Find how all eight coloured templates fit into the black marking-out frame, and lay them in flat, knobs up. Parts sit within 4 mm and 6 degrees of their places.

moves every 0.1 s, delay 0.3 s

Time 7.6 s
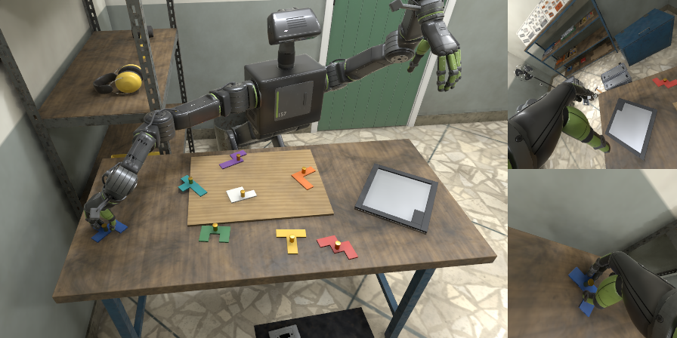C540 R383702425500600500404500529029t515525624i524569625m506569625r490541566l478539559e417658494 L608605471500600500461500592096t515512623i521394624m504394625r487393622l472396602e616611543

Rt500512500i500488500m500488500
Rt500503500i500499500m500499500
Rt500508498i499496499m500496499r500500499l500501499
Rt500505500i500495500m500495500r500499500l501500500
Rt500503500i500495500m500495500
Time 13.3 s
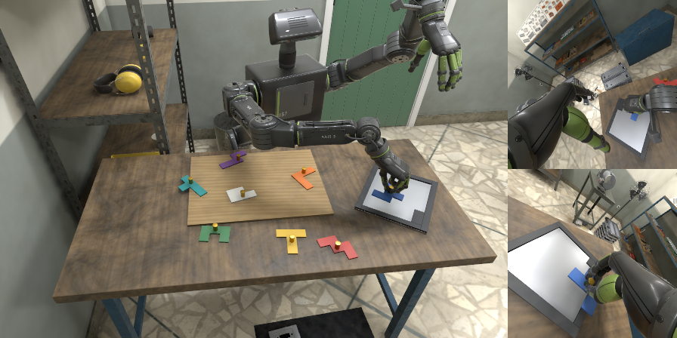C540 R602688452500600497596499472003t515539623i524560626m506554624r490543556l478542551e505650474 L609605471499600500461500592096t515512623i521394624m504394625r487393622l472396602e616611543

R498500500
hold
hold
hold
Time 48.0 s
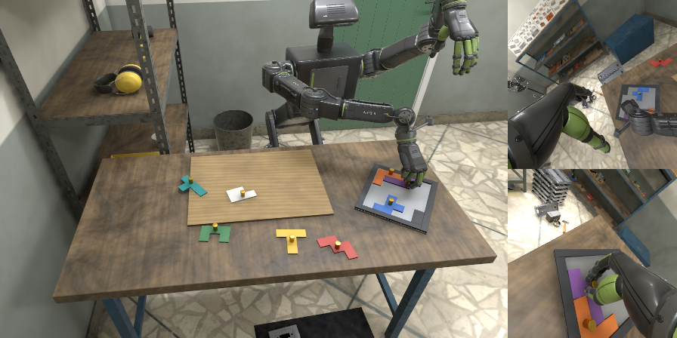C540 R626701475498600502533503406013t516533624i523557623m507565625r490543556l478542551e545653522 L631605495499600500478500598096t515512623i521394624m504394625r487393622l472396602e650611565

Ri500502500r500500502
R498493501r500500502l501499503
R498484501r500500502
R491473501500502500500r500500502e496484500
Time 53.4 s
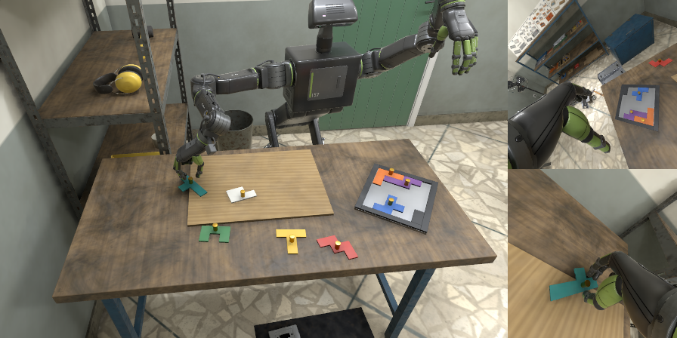C540 R441696476500600500400500494029t515525624i524569625m507569625r490540566l479539559e447654552 L630605495500600500478500598096t515512623i521394624m504394625r487393622l472396602e651611565

hold
hold
Rt500510500i500490500m500489500
hold
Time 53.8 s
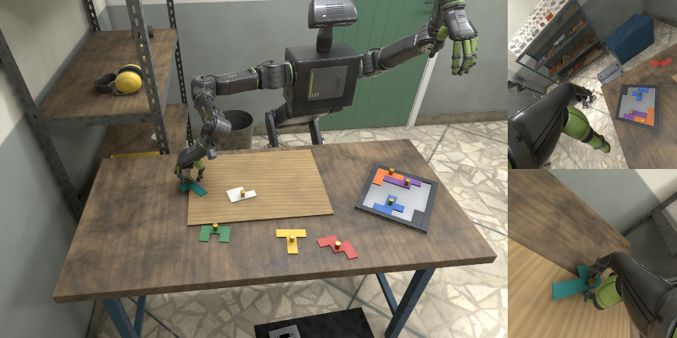C540 R441700476500600500400500494029t515525624i524569625m507569625r490540566l479539559e447655552 L630605495500600500478500598096t515512623i521394624m504394625r487393622l472396602e650611565

Rt500510500i500490500m500490500
Rt501501499i500500499m500500499
Rt501507498i499497499m499497498r500500497l500500498
Rt502513495i499494498m499494497
R500497501t501514495i499493498r500500497l501500497
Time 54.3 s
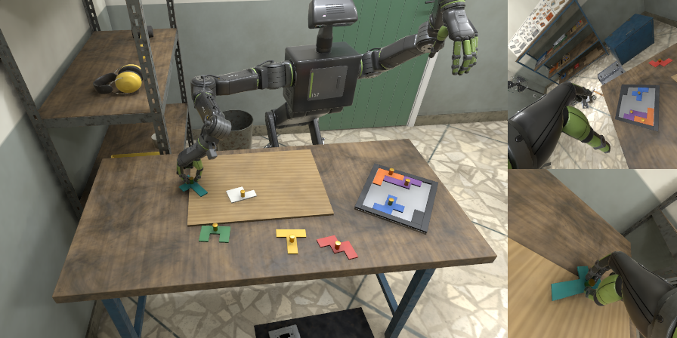C540 R441700476500600500400500494010t515534624i524559625m507559625r490540566l479539559e447655552 L630605495500600500478500598096t515512623i521394624m504394625r487393622l472396602e651611565

R500495501i499493498m500494498r500500497
R501487501i498492497r500500497l501501498
R501476501r500500497l500500498
R501470501r500500497l500500498
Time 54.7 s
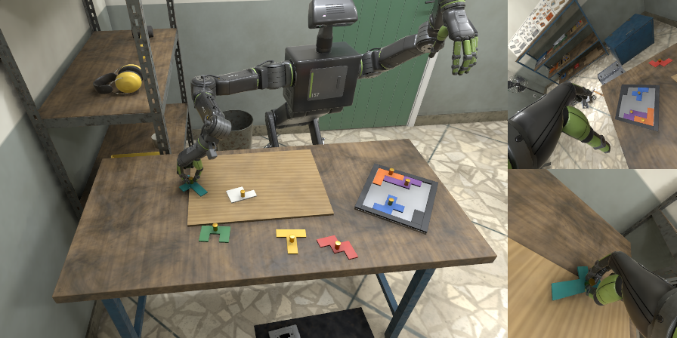C540 R441700476500600500400500494006t516537623i524558625m506557624r490540563l479539557e447655552 L630605495500600500478500598096t515512623i521394624m504394625r487393622l472396602e651611565

R501470501t501511496l500500498
R501477501r500501497l500501498
hold
hold
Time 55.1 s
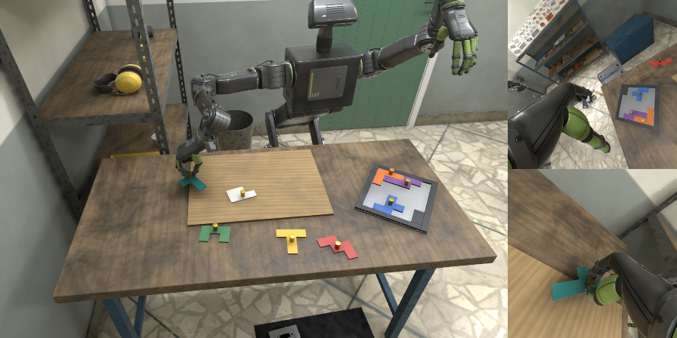C540 R441692476500600500400500494005t516537623i523558625m506557624r490540560l479540554e447653552 L630605495500600500478500598096t515512623i521394624m504394625r487393622l472396602e651611565

Rr499501499l500501499
hold
R505498501500499500500
R513497500500496500500t500511496r500502499l500501499
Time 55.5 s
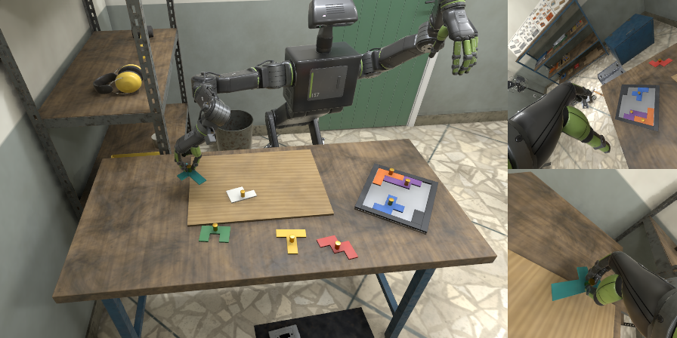C540 R441686476500600500400500494005t516537623i523558625m506557624r490541557l479541552e448652551 L630605495500600500478500598096t515512623i521394624m504394625r487393622l472396602e651611565

R527497498500491500500e502496498
R544498496500484500500e503495497
R557497495499480499500e505495494
R562497495500478499500
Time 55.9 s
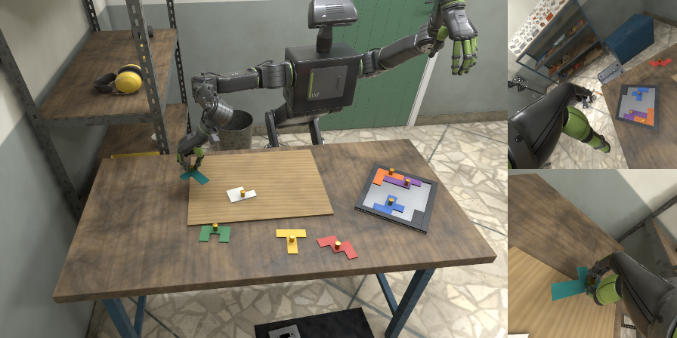C540 R445686476500600500401500490005t515537623i523558625m506557624r490543556l478542551e448652551 L630605495500600500478500598096t515512623i521394624m504394625r487393622l472396602e651611565

R564497494500477499500
R564498494500476498500
R564498494500476498500
R565497494500476499500e518491482
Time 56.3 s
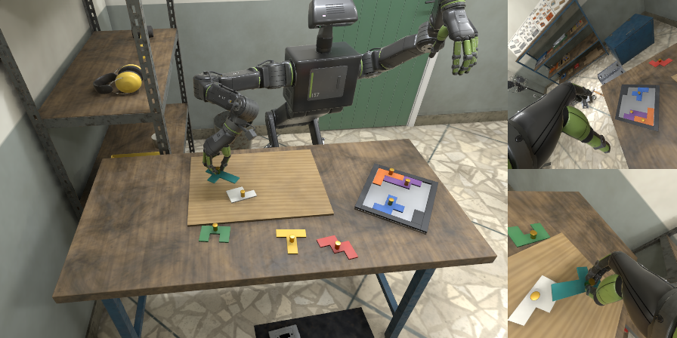C540 R469686473500600500408500461005t515537623i523558625m506557624r490543556l478542551e450650548 L630605495500600500478500598096t515512623i521394624m504394625r487393622l472396602e651611565

R565497494500476499500e521489481
R564497494499477498500
R564498494499477498500
R564498494499477498500
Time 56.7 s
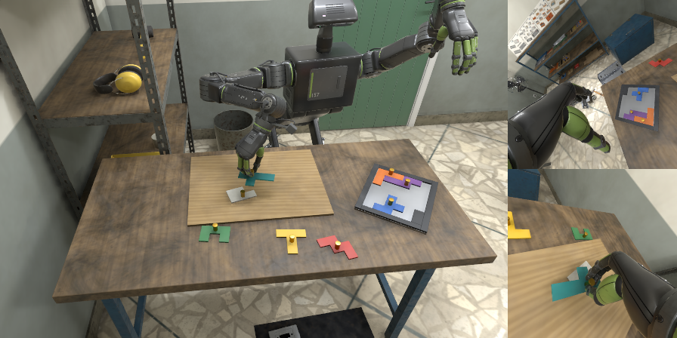C540 R496686470502600501428502431005t515537623i523558625m506557624r490543556l478542551e457647541 L630605495500600500478500598096t515512623i521394624m504394625r487393622l472396602e650611565

R564497494499476499500
R565497494499476499500e531495481
R565498495499477498500e533495482
R564497495499477498500e533497484
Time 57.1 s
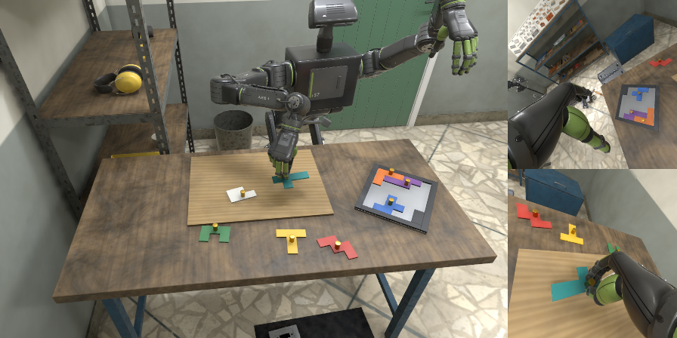C540 R524685467503600501455502411005t515537623i523558625m506557624r490543556l478542551e467645532 L630605495500600500478500598096t515512623i521394624m504394625r487393622l472396602e650611565

R564497494499476498500e535501484
R563497493498477498500e537502485
R563498493498477498500e539503487
R562500494498477498500e542505488
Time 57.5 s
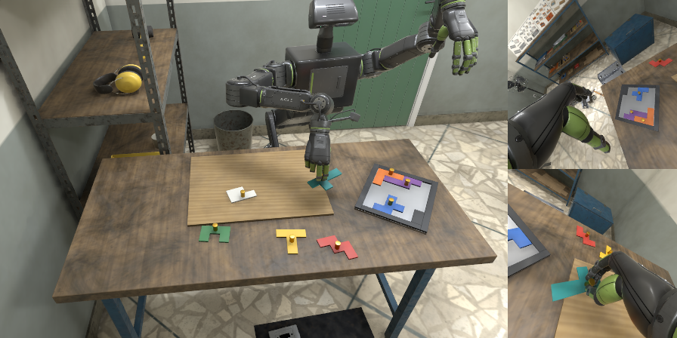C540 R552685464504600502489502401005t515537623i523558625m506557624r490543556l478542551e481643524 L630605495500600500478500598096t515512623i521394624m504394625r487393622l472396602e650611565

R556503495498480498500e538508491
R546507495498483498500e533510493
R531511496499488499500e523511496
R515513498499494499500e512510497
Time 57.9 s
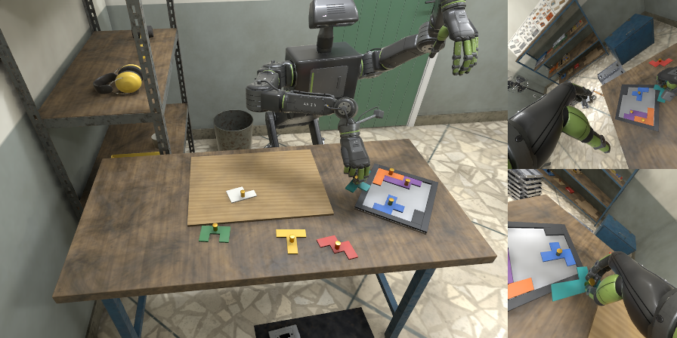C540 R579685461506600502524501403005t515537623i523558625m506557624r490543556l478542551e499644518 L630605495500600500478500598096t515512623i521394624m504394625r487393622l472396602e651611565

R503510500t501510497i499491497m500494497e501507499
R499504500
hold
hold
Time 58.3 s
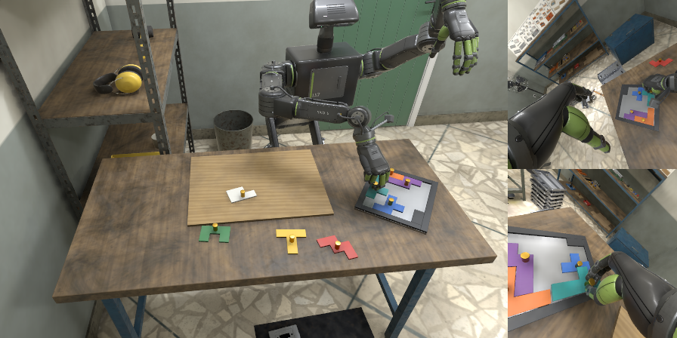C540 R591690460506600502538499408005t515537623i523558625m506557624r490543556l478542551e509648516 L631605495500600500478500598096t515512623i521394624m504394625r487393622l472396602e650611565

R500499501
hold
R499499501
hold
hold
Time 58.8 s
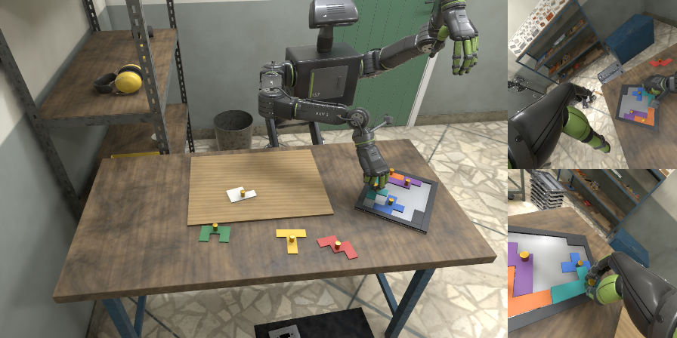C540 R591691460507600501538499407005t515537623i524557625m506556624r490543556l478542551e509649516 L631605495500600500478500598096t515512623i521394624m504394625r487393622l472396602e651611565

hold
hold
hold
R499499501
R498499501
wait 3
R500500500498501501500
R500503499497502502500
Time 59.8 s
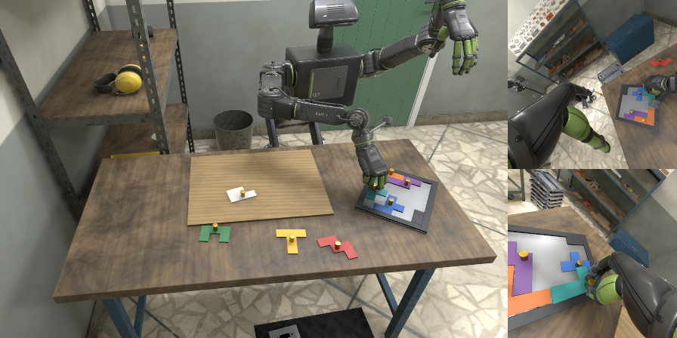C540 R590691460507600501538499407005t515537623i524557625m506556624r490543556l478542551e508649516 L630605495500600500478500598096t515512623i521394624m504394625r487393622l472396602e650611565

R501509499497502502500t502512496
R500513500498502502500
R500511501
R500507501
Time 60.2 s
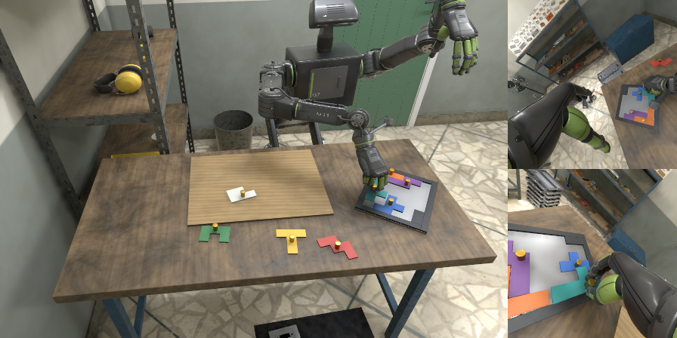C540 R590693459505600499536497407005t515537623i524557625m506556624r490543556l478542551e509649516 L630605495500600500478500598096t515512623i521394624m504394625r487393622l472396602e650611565

R500503501
hold
R499499501
hold
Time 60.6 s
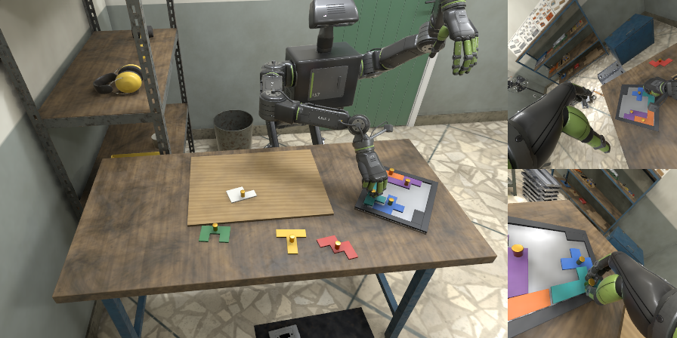C540 R590698459504600497535496406005t515537623i524557625m506556624r490543556l478542551e509651516 L630605495500600500478500598096t515512623i521394624m504394625r487393622l472396602e650611565

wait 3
R499501501500500499500
R498503501
R498504501
R499502501
R500501501
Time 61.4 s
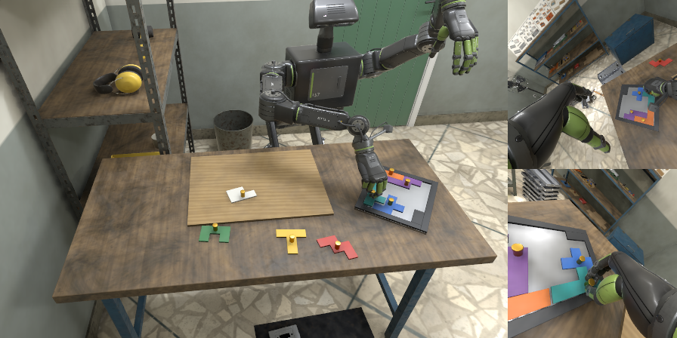C540 R590698459504600497535496406005t515537623i524557625m506556624r490543556l478542551e509652516 L631605495500600500478500598096t515512623i521394624m504394625r487393622l472396602e650611565

Rt503511497
hold
R499499500
hold
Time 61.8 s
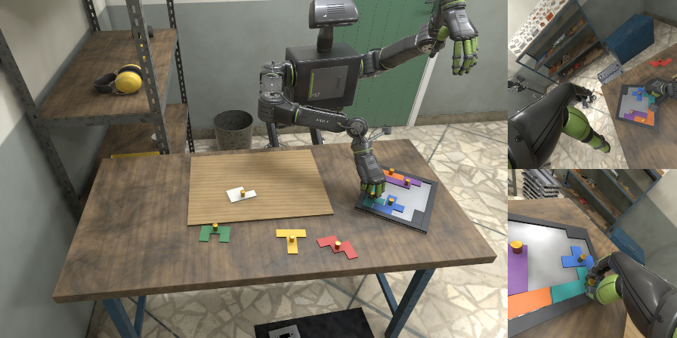C540 R590700459504600498535496406005t515537623i524557625m506556624r490543556l478542551e509653516 L630605495500600500478500598096t515512623i521394624m504394625r487393622l472396602e650611565

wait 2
Rt501506498i499496498m500498499
Rt499500500i500500501m500500501
Rt500498500i500502500m500502500
Rt500496500i500504500m500504500
Rt500491500i500509499m500511500r500499502l500499501
Rt500490501i500510500m500511501r500497504l501498505
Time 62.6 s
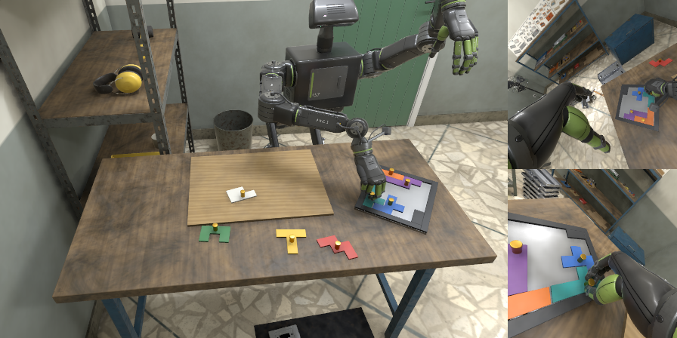C540 R590700459504600497535496406007t515535624i525558625m506557625r490543556l478542551e509653516 L631605495500600500478500598096t515512623i521394624m504394625r487393622l472396602e650611565

Rt500493501i499507501m500507501r500499505l500499503
Rr500499503l501498505
Rr500500502l500500503
Ri500499500r500500502
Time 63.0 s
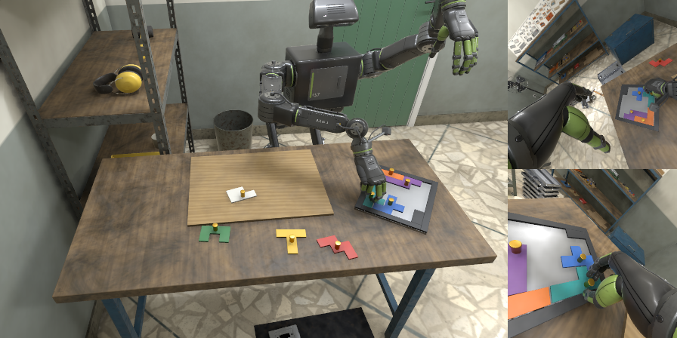C540 R590700459504600498535496406027t515526624i524568625m506568625r490541559l478541554e509653516 L630605495500600500478500598096t515512623i521394624m504394625r487393622l472396602e650611565

R500493501r500500502l500500502
R500483501r500500502
R493471502500498500500r500500502e495486502
R479460503500496500500r500500502l501500501e480482505
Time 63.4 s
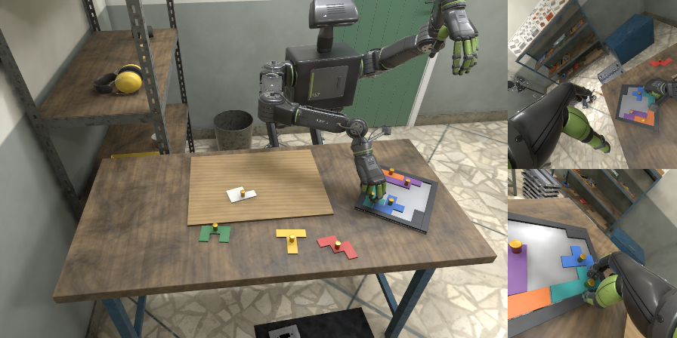C540 R590700459504600498535496406029t515524625i524569626m506568625r490541562l478540557e509653516 L630605495500600500478500598096t515512623i521394624m504394625r487393622l472396602e650611565

R462461504500493500500r500500502e465485507
R446473506500490501500l501499501e450495511
R436487506500489501500r500499501e443503515
R433495506500488501500e445507518
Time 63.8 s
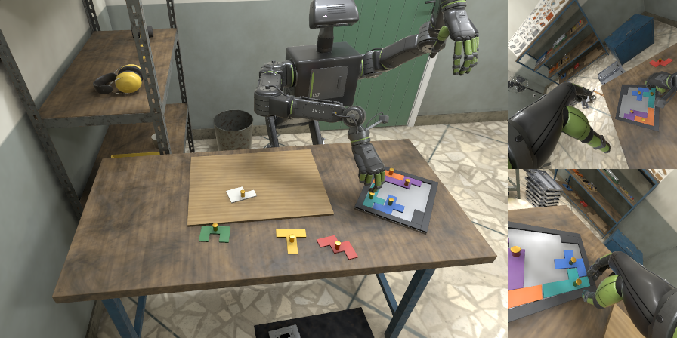C540 R584687459505600497539496408029t515525625i524569626m506568625r490541565l479540559e505648517 L631605495499600500478500598096t515512623i521394624m504394625r487393622l472396602e651611565

R433499506501488501500e446510523
R434500506501488501500e453510524
R434499506500488501500
R435498507500488501500
